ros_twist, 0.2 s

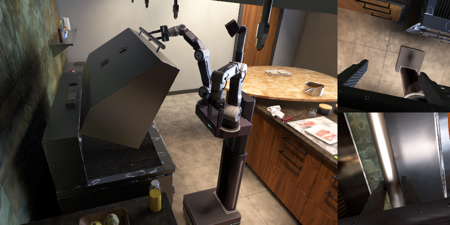R 460 -424 1750, 99 0 -14, -14 0 -99, 35. L 263 331 1407, 0 0 -100, 0 -100 0, 110. Camera 855 1370 2082, -26 -84 -47, -96 29 1

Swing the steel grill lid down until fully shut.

right_twist: {linear: {x: 0.017, y: -0.003, z: -0.003}, angular: {x: 0.00, y: 0.00, z: 0.00}}
right_gripper: {position: 0.035}
left_twist: {linear: {x: 0.000, y: 0.000, z: 0.000}, angular: {x: 0.00, y: 0.00, z: 0.00}}
left_gripper: {position: 0.110}
